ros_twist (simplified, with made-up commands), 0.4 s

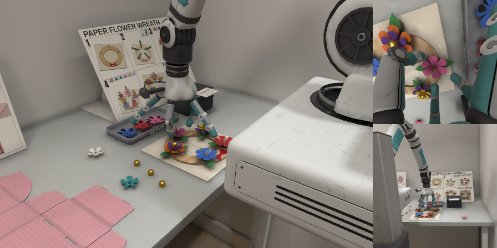R 499 -119 45, 0 0 -100, 34 -94 0, 66, tips 0 -41 146, 113 -36 129, 24 33 147, -24 33 147, -112 -36 129. Base. Camera 16 496 442, 53 -72 -45, -80 -60 3

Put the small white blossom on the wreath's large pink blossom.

twist: {linear: {x: 0.049, y: 0.083, z: 0.082}, angular: {x: 0.00, y: 0.00, z: 0.00}}
gripper: {position: 0.067}
thumb: {thumb_x: 0.000, thumb_y: 0.000, thumb_z: 0.000}
index: {index_x: 0.000, index_y: 0.000, index_z: 0.000}
middle: {middle_x: 0.000, middle_y: 0.000, middle_z: 0.000}
ring: {ring_x: 0.000, ring_y: 0.000, ring_z: 0.000}
little: {little_x: 0.000, little_y: 0.000, little_z: 0.000}
cmd_vel: {linear: {x: 0.000, y: 0.000}, angular: {z: 0.000}}
